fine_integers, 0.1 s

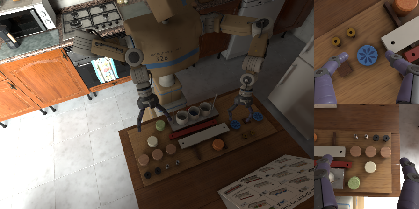R 488 -249 259, 54 0 -84, 0 -100 0, 126, tips 0 -74 146, 0 74 147. L 546 213 87, 41 -22 -88, -47 -88 0, 71, tips 0 44 146, 0 -44 147. Base. Camera 868 -324 963, -55 14 -82, 35 94 -7
48788,-24882,25858,30142,-24,8804,12610,0,-7444,14609,0,7372,14671,54564,21323,8731,28476,-7186,7129,7073,0,4375,14602,0,-4358,14674,0,0,0

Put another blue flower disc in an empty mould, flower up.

48787,-24870,25853,30142,-23,8800,12610,0,-7436,14613,0,7360,14675,54471,21325,8683,28479,-7178,7130,7111,0,4474,14600,0,-4379,14677,-2,-1,-1
